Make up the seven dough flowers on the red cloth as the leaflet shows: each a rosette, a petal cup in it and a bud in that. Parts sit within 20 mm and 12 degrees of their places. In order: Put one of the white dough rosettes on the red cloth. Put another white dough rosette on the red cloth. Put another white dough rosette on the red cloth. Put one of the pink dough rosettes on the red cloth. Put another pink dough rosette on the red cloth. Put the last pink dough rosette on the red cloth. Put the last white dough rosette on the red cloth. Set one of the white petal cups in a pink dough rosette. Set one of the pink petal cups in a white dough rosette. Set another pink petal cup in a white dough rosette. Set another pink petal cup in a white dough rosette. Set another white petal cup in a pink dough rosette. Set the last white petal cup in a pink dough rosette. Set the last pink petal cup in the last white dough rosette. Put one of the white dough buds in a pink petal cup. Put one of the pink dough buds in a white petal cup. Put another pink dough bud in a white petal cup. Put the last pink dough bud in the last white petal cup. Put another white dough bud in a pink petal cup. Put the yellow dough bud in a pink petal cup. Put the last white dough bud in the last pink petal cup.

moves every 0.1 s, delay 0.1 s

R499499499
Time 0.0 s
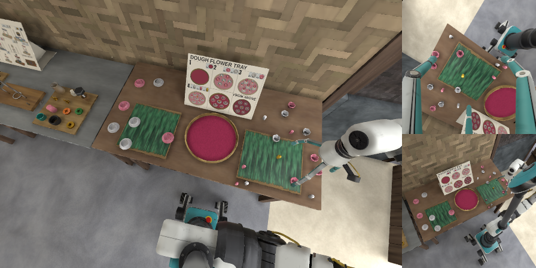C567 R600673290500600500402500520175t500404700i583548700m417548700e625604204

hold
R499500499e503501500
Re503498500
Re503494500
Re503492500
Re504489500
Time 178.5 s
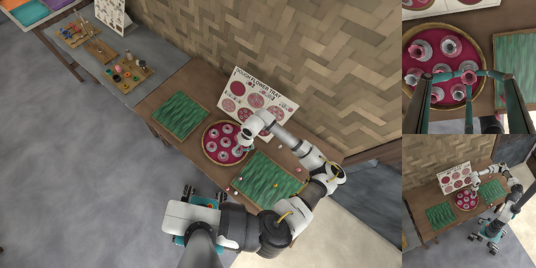C567 R554751334500600499519499402034t500476699i521512699m480511699e625685282

hold
R498507499501499500500
R498516499
R498522499
R499523499
R499519499
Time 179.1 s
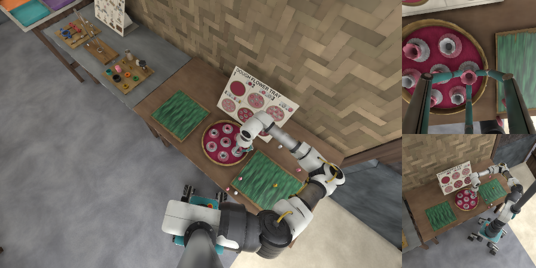C567 R554757334500600500520500402034t500476699i521512699m480511699e625687281

R499514499
hold
hold
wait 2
Rt500504499i497497499m504496499
Rt500499500i500500501m500500501
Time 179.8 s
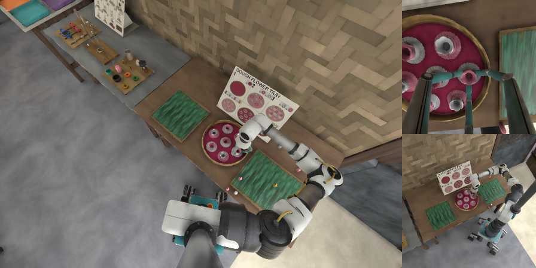C567 R554762334500600500520500402034t500476699i521512699m480511699e625689280

R499498499i501501500m499501500
R499497499t500499500i501501500m499501500
R499491499t500498500i502501499m498501499
R500482500t500497500i503501500m498501500
R504470500500502499500t500495500i504502500m494503500
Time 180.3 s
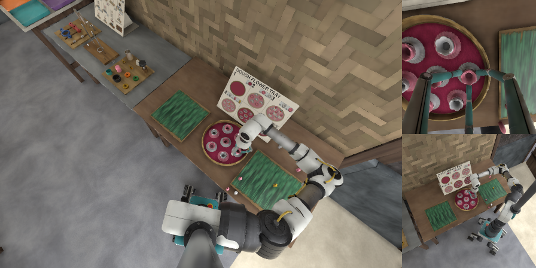C567 R554761334500600500520500402039t500474699i522513699m479512700e625689280

R511462501500505499500m495503500
R525461502500507500500
R539466504500507500500i501501500
R551477505500507500500
R557487505500507500500
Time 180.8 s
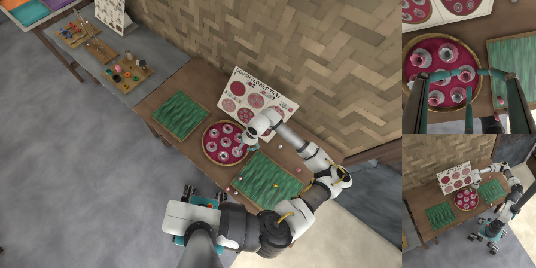C567 R562747335500600501513501401049t500469699i526515699m473516700e629682277

R559494506500508500500
R560497506500508500500
R560498506500507499500
R560499506500507499500
R560499506500507499500
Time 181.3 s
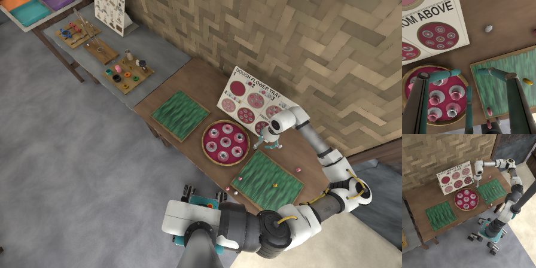C567 R587744338500600500502500400049t500469699i527516699m473516700e637676264

R560499506500507500500
R560502506501507500500
R556505506501507499500
R545512504501508499500
R530518503500507499500
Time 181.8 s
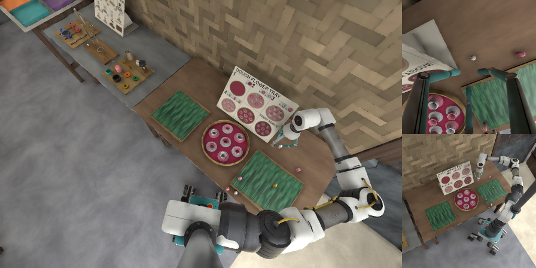C567 R613745341499600500492500400049t500469699i527516699m473516700e640672255

R516520501500505499500
R505518500
hold
R499504499
R499500499
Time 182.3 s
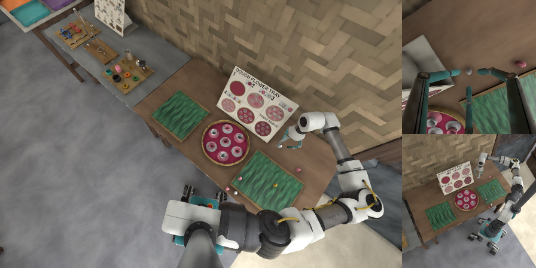C567 R621753342500600500485500401049t500469699i527516699m473516700e639674254

hold
hold
R498506499t500502501i498499501m503498500
R498514499500500501500t500507501i496498501m505497500e500501499
R498521499t500504500i496498500
R499521499t500506500i495497500m505497500
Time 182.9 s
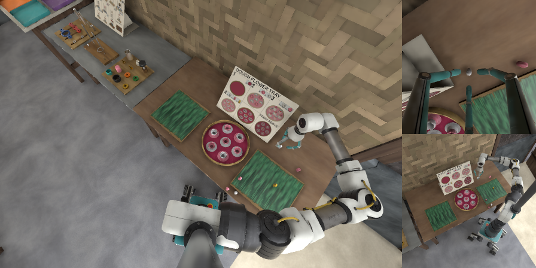C567 R621755342500600500485500401045t500471700i525515700m475514700e639674255

R499519499t500503499i497498499m502499499
R499515499t500507498i493495498m507496498
Rt500501500i499499500m501499500
Rt500504499i495497499m505497499
Rt500499501i501501501m499501501
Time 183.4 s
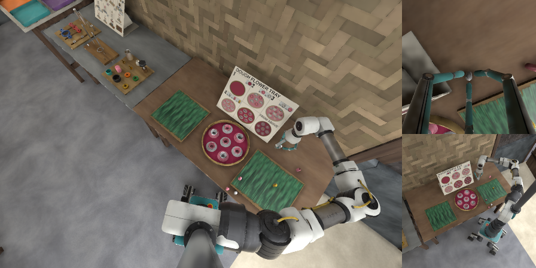C567 R621763342499600500485500401028t500479698i518510698m482510698e639676255

R499499499m499501501
Rt500498501
hold
Rt500502501i497498501m503498501
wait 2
Rt500503501i497498501m504498501
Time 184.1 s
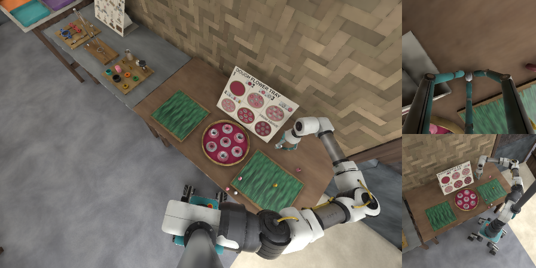C567 R621764342499600500485500401026t500480700i517509700m483510700e639676255

Rt500503501i496498500m504498500
Rt500504500i496498500m505497500
Rt500505499i495497499m505497499
Rt500506499i495497499m505497499
Ri495497499m506497498
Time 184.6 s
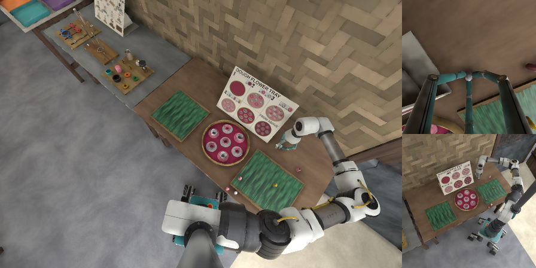C567 R621764342499600500485500401015t500485701i512507701m489506701e639676255

Rt500505500i495497499m506496498
Ri494497499m507496498
Rt500507498i494496498
Rt500508497i493496497m507496497
Rm507495497
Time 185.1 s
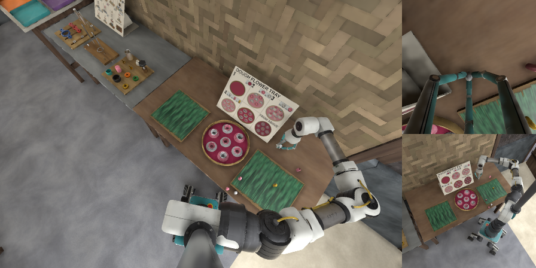C567 R621763342499600500485500401013t500486701i511507701m490506701e639676255

R498497499
R498489499
R499479499
R499470499
R499467499
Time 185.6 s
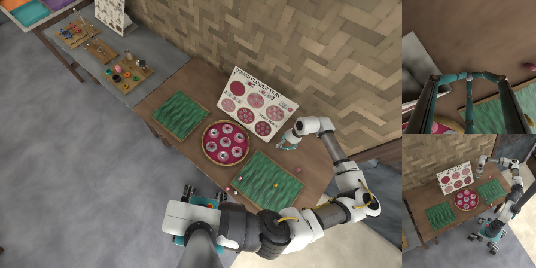C567 R621761341499600500485500401013t500488701i511507701m489507701e639675255

R499475499
hold
hold
hold
hold
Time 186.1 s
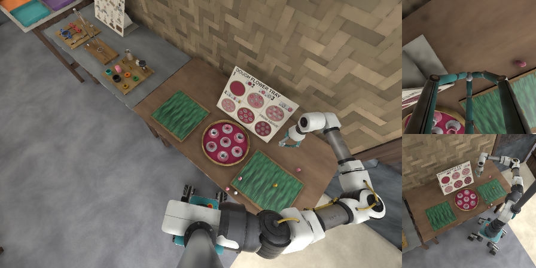C567 R621752341500600500485500401013t500488701i511507701m489507701e640673254

R494488499500502500500
R487478499500503499500
R471474500500504499500
R455479500500505500500
R443487500500505500500
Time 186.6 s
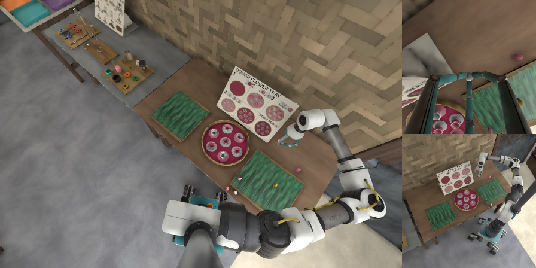C567 R615746342500600501481501402013t500488701i511507701m489507701e639672255

R437494500499505500500
R434497499499504500500
R433499500500505500500
R434499499500505500500
R434499499500505500500
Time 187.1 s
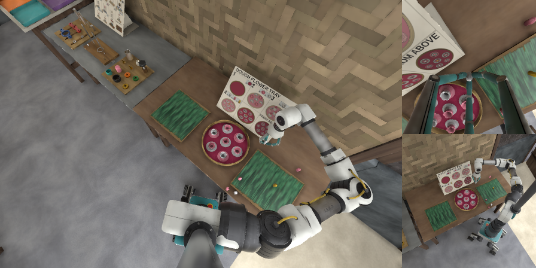C567 R589744342500600500474500403013t500488701i511507701m489507701e636676265

R434499500499504500500
R434499500500504501500e478511536
R434499500500505500500
R434499499500505500500
R433499499500505500500
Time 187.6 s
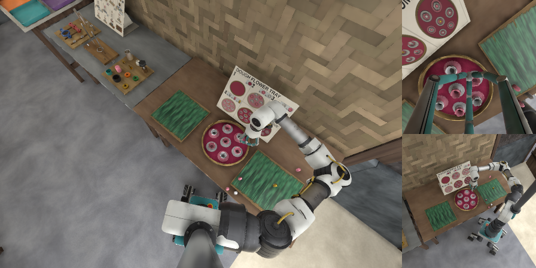C567 R561744342500600500467500405013t500488701i511507701m489507701e627681281

R434499500500505500500
R434499500500505500500
R435499500500505500500e462503538
R435499499500504501500e462496537
R438500499500504500500
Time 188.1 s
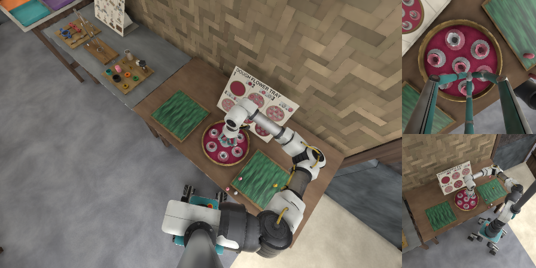C567 R533744342501600500460500408013t500488701i511507701m489507701e611686298

R447503499501505500500
R459506499501505500500
R475509499
R488511499
R497509499
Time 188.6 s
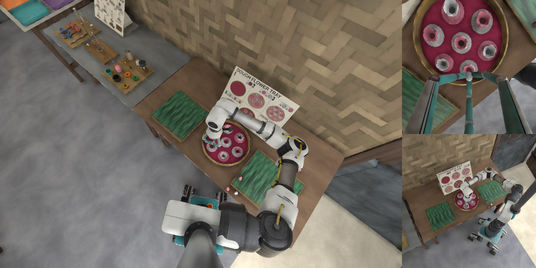C567 R515747342501600500455500411013t500488701i511507701m489507701e597687309

hold
hold
hold
R500507499
R500516499
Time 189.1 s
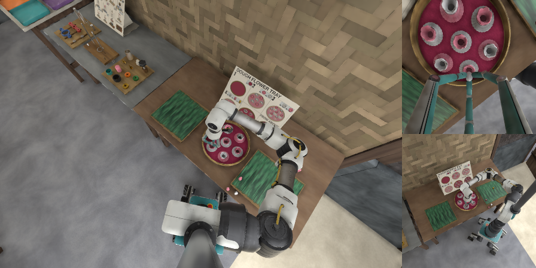C567 R515749342500600500455500411013t500488701i511507701m489507701e597688309

R500522499499500500500
R500522500
R499518499
R499514499
hold
